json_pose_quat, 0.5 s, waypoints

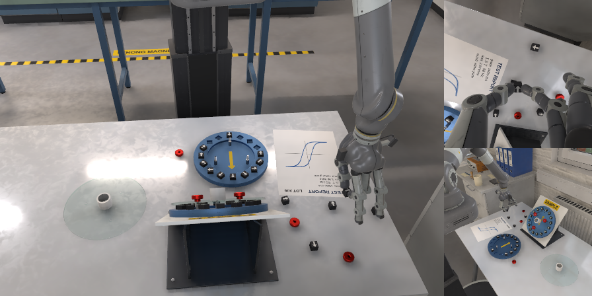R 597 291 830, 4 0 -100, 99 11 3, 12, tips 0 -19 175, 30 97 176, 0 16 177, -30 96 176. Base. Camera 1176 -184 1600, -71 15 -69, 20 98 1
{"arm": {"position": [0.597, 0.291, 0.830], "rotation": [0.014, 0.667, 0.745, 0.011], "gripper": 0.012, "thumb": [0.000, -0.019, 0.175], "index": [0.030, 0.097, 0.176], "middle": [0.000, 0.016, 0.177], "ring": [-0.030, 0.096, 0.176]}, "base": [0.000, 0.000, 0.000]}

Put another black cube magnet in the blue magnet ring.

{"arm": {"position": [0.551, 0.261, 0.830], "rotation": [0.019, 0.784, 0.621, 0.004], "gripper": 0.000, "thumb": [0.000, -0.009, 0.171], "index": [0.030, 0.096, 0.176], "middle": [0.000, 0.000, 0.171], "ring": [-0.030, 0.095, 0.176]}}
